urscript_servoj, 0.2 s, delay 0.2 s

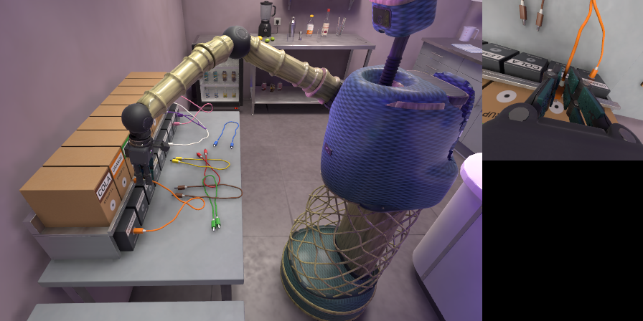R joints 119 6 52 71 -55 -68 57, 896 69 1044, 12 -1 -99, 14 99 0, 15. Torso joints 615. Base. Camera 675 780 1637, -12 -78 -61, -99 15 1
servoj([2.0802, 0.1130, 0.9100, 1.2326, -0.9663, -1.1930, 1.0028])
rq_move(221)
set_torso([0.615])
set_base([0.000, 0.000, 0.0000])

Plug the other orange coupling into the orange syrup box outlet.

servoj([2.0621, 0.0891, 0.9060, 1.1771, -0.9623, -1.2015, 0.9793])
rq_move(255)
set_base([0.000, 0.000, 0.0001])
